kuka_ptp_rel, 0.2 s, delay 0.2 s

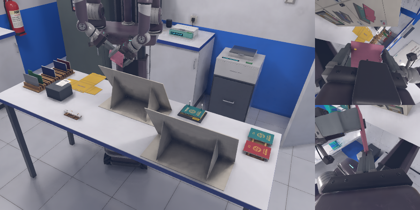R joints 1 6 42 128 72 49 107, 232 -33 302, -17 72 -67, -6 -69 -72, 2. L joints -4 10 53 110 84 47 -63, 305 11 265, -4 -73 -68, 26 -67 70, 94. Torso joints 859. Base. Camera 1700 408 915, -82 -8 -56, -12 99 3

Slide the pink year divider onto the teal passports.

R: GRIP(0.0)
L: PTP_REL {A1 -0.31, A2 0.05, A3 -0.38, A4 0.12, A5 -0.62, A6 -0.53, A7 0.66}
